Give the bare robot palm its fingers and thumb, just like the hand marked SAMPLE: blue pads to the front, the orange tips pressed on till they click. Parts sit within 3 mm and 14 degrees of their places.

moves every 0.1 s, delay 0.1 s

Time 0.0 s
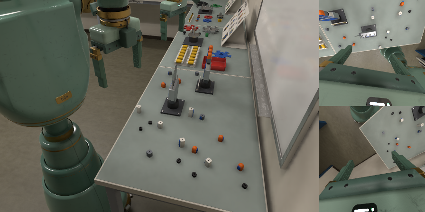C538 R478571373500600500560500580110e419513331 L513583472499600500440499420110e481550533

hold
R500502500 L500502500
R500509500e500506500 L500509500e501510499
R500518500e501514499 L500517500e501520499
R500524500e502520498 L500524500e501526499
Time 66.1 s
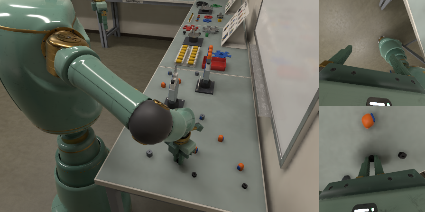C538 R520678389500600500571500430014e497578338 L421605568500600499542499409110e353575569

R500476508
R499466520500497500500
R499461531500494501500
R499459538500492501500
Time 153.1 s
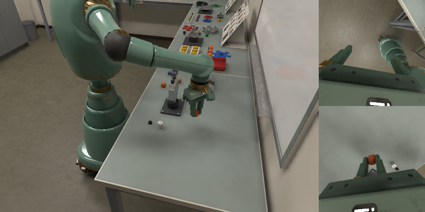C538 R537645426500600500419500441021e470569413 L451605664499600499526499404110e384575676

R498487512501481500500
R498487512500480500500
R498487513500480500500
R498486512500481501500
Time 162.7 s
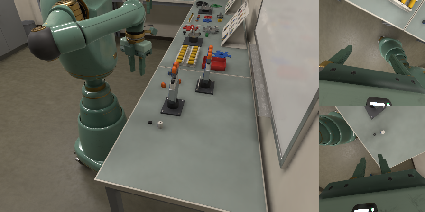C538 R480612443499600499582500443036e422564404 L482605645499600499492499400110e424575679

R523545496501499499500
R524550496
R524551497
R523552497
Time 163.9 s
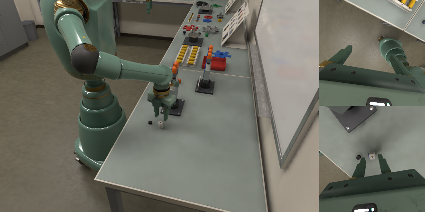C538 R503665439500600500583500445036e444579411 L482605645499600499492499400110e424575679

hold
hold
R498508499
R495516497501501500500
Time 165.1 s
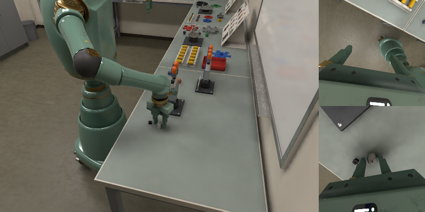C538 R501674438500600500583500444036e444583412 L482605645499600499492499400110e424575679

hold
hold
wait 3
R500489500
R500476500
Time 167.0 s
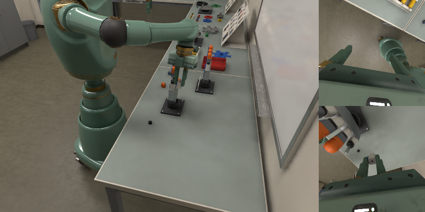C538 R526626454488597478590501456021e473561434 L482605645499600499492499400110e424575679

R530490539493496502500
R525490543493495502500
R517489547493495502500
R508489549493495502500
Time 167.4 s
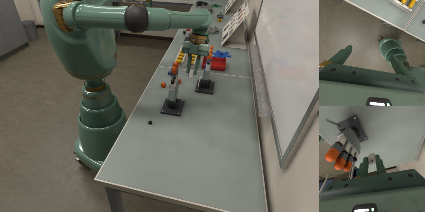C538 R538622472486593467592501461021e485558457 L482605645499600499492499400110e424575679

R499490550493496502500
R493490549493496502500
R488492549493496502500
R484496548493496503500
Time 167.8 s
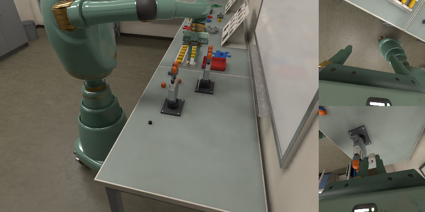C538 R537618493485589457595500467021e488556477 L482605645499600499492499400110e424575679

R481504542493496502500
R480513532494496502500
R482525515496497502500
R485532499497498501500
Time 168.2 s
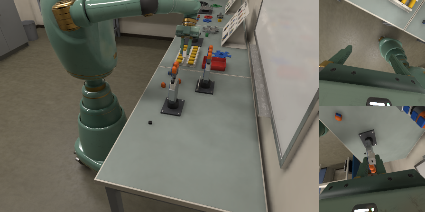C538 R529621509485584447596500473021e488558489 L482605645499600499492499400110e424575679

R489531490
R493524488499499500500
R497512493
R499503498
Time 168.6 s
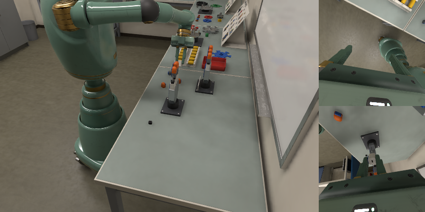C538 R525633506486582444597500475021e489564485 L482605645499600499492499400110e424575679

hold
R499500499
hold
hold
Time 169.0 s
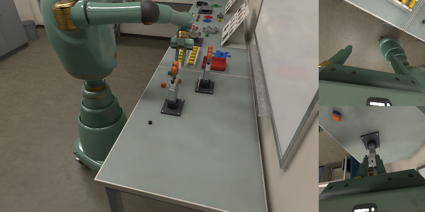C538 R525633505486582444597500475021e489564485 L482605645499600499492499400110e424575679

hold
R498505496500500501500
R497510492
R497512491500501501500
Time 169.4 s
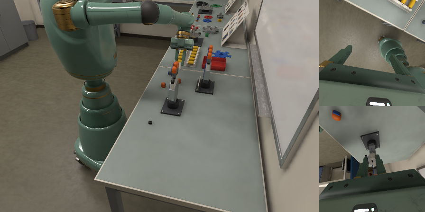C538 R525635504485582444597501475021e489565483 L482605645499600499492499400110e424575679

R497510492
R498509493e500509492
R498508494
hold
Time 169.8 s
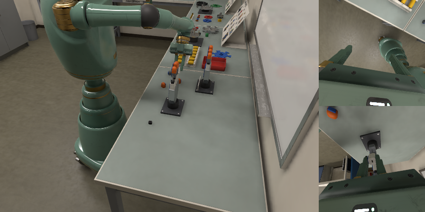C538 R524639501484582445597501474021e489568480 L482605645499600499492499400110e424575679

hold
hold
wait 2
R499499499
hold
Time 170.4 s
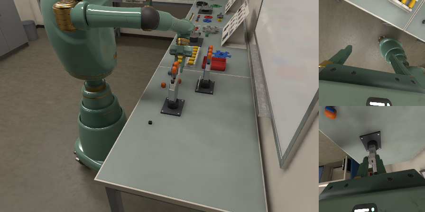C538 R524640501484582445597501474021e489568480 L482605645499600499492499400110e424575679

hold
R498504496
R497510492
R496516488500500501500
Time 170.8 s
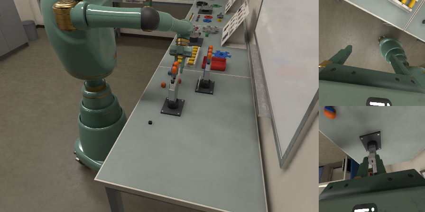C538 R524642499485582445597501474021e489570479 L482605645499600499492499400110e424575679

R495520486
R495517487
R496512491500500500515
R497506495
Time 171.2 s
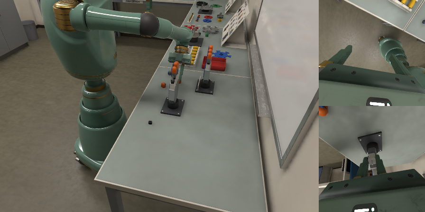C538 R522649494484582445597501474030e488574475 L482605645499600499492499400110e424575679

hold
hold
hold
hold
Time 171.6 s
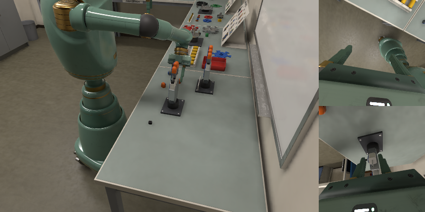C538 R522650494484582445597502474036e488574475 L482605645499600499492499400110e424575679

R502490506
R504479514
R506467521500499499500
R508459526501497499500
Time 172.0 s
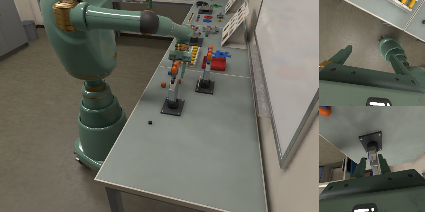C538 R524642499484582445597501475036e489569479 L482605645499600499492499400110e424575679

R511453526503493499500
R512453522505489499500
R514457511506488499500
R515464496506488500500e497479486
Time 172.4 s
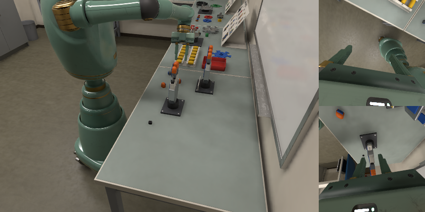C538 R529622508493586449599501488036e488556483 L482605645499600499492499400110e424575679

R515479476506487500500
R513495460507486500500
R510507451508486500500
R506513450508485501500
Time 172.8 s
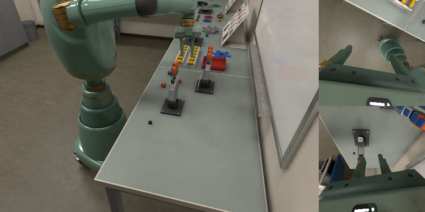C538 R535618494503591458600501509036e486553465 L482605645499600499492499400110e424575679

R500517450508484501500
R494519451507484502500
R486519452507485502500
R479519455508485502500
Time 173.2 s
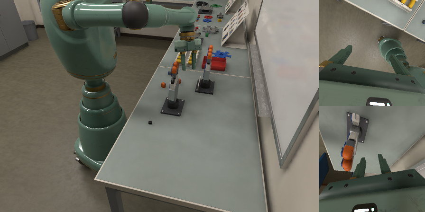C538 R533626472509595469595501532036e477557441 L482605645499600499492499400110e424575679

R470519460508485503500
R463519465507485504500e460515454
R458519471507484504500e457512459
R455519475507484504500e455510464
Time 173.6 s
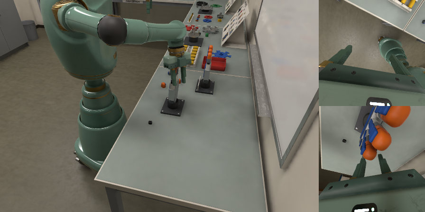C538 R518635457511598483585500553036e460562420 L482605645499600499492499400110e424575679

R454522478506485505500
R455527480506485506500
R460533483506485506500
R465539485506485506500
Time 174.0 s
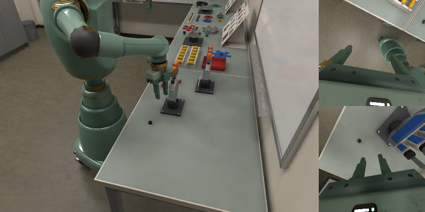C538 R499646448506600494570500571036e443567410 L482605645499600499492499400110e424575679

R473545489505486505500
R480548492503489504500
R488541496502493503500
R495530499
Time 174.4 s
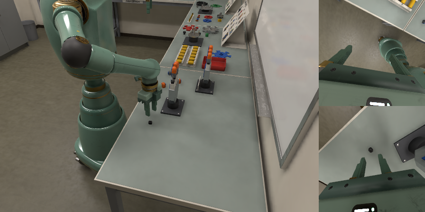C538 R491665444500600500557500582036e440574409 L482605645499600499492499400110e424575679

R498516500
R499505500500500500500
R500499500
hold
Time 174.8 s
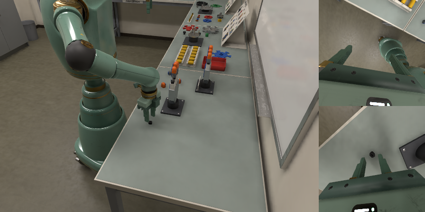C538 R490670444500600500557500582036e441575410 L482605645499600499492499400110e424575679

hold
hold
R500500500500485500500
R500501500500471500500
R501506500500472500500
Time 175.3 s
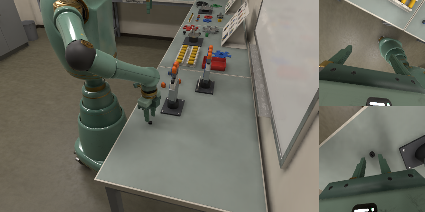C538 R490670444500600500544500590036e442575410 L482605645499600499492499400110e424575679

R502511501500481500500
R502513501500489500500
R501512501500493499500
R500509500
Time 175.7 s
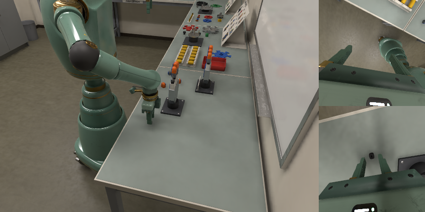C538 R491674445500600500519500598036e444577411 L482605645499600499492499400110e424575679

R500506500500499500500
R500503500
hold
hold
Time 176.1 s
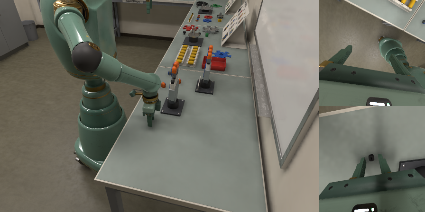C538 R491677445500600500517500598036e445578412 L482605645499600499492499400110e424575679

R500500500500500500464
hold
hold
hold
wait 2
